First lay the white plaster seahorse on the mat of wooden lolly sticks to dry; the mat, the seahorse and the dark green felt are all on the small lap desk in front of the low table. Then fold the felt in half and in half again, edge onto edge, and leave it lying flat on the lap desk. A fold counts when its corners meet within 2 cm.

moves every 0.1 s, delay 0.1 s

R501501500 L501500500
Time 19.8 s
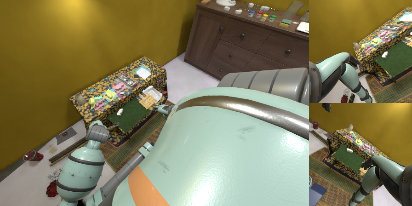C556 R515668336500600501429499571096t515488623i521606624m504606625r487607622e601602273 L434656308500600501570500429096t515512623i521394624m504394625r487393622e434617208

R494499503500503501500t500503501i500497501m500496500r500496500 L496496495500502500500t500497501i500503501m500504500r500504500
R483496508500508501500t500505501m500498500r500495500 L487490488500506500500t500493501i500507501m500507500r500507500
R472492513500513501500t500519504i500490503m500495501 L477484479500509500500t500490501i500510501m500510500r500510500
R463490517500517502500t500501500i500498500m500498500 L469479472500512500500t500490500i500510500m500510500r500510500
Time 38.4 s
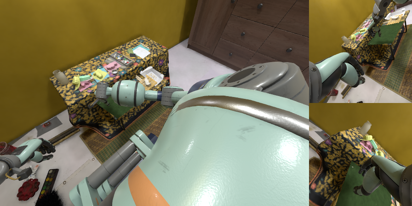C556 R425651354506599509430498571042t515518624i521576625m504575625r488576622e524602325 L396629275500600500525500403005t515463624i521443625m504442626r488442622e396590169

hold
hold
R500511499500499500500
R499521499
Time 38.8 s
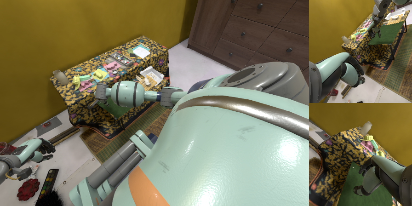C556 R425651354506599509430498571042t515518624i521576625m504575625r488576622e523602325 L396629275500600500525500403005t515463624i521443625m504442626r488442622e396590169

R499525499
R500522499
R501520499
R501517499
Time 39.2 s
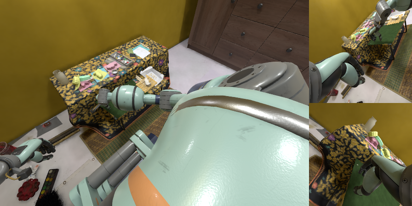C556 R424661354507599509429499571042t515518624i521576625m504575625r488576622e522604322 L396629275500600500525500403005t515463624i521443625m504442626r488442622e396590169

R501511500
hold
hold
hold
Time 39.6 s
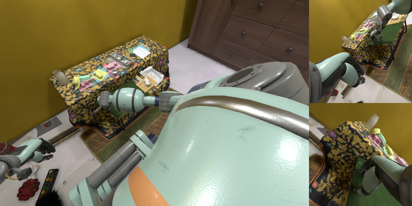C556 R424664354506599509429498571042t515518624i521576625m504575625r488576622e521605321 L396629275500600500525500403005t515463624i521443625m504442626r488442622e396590169

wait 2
R501501500
R501503500
R501504500
R501504500
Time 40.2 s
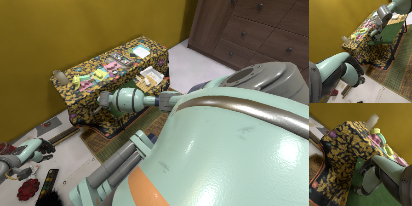C556 R424665354506599509429498571042t515518624i521576625m504575625r488576622e521605321 L396629275500600500525500403005t515463624i521443625m504442626r488442622e396590169

R501504500
R501505500
hold
hold
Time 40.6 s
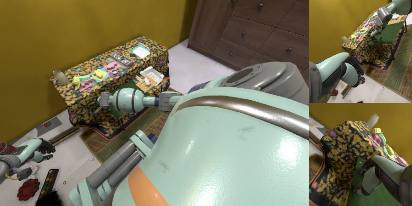C556 R424666355506599509429498571043t515517624i521574625m504575625r488576622e521605321 L396629275500600500525500403005t515463624i521443625m504442626r488442622e396590169

Rt501502500
R502505499
hold
Rt501503500
Ri501499500m500498500r500498500
Rt501506500i501496500m500495500r500495500
Rr500495500
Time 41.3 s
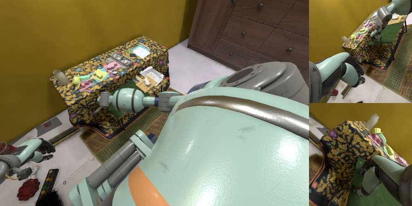C556 R424666355506599509429498571043t515517624i521574625m504575625r488576622e521605320 L396629275500600500525500403005t515463624i521443625m504442626r488442622e396590169

Ri500496500m500495500r500495500
Rt500506500i500495500m500495500r500495500
Rm500495500r500495500
Rt501506500i500495500m500495500r500495500
